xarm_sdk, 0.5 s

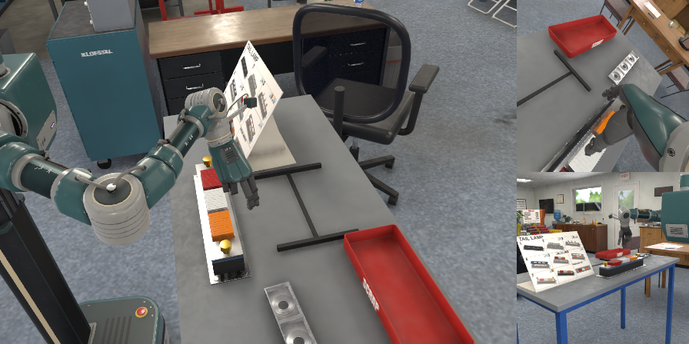R 563 -94 163, 0 26 -97, 43 -87 -24, 96, tips 15 -12 123, 24 105 124, 6 106 125, -10 40 66, -21 39 60. Base. Camera 569 -887 828, 4 78 -62, 99 -9 -5
arm.set_servo_cartesian([563.0, -93.8, 163.4, -166.2, -6.5, 24.4])
arm.set_gripper_position(850)
arm.move_thumb(15.1, -12.3, 123.0)
arm.move_index(24.0, 105.4, 124.3)
arm.move_middle(5.9, 106.2, 125.3)
arm.move_ring(-9.8, 40.1, 66.0)
arm.move_little(-21.1, 38.8, 60.0)
base.move(0.0, 0.0, 0.0)

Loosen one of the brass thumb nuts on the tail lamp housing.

arm.set_servo_cartesian([529.2, -177.4, 157.7, -174.3, -0.4, -5.5])
arm.move_thumb(14.9, -11.9, 123.1)
arm.move_index(23.6, 105.5, 124.3)
arm.move_middle(5.4, 106.2, 125.3)
arm.move_ring(-9.5, 40.1, 66.5)
arm.move_little(-20.8, 38.8, 59.8)
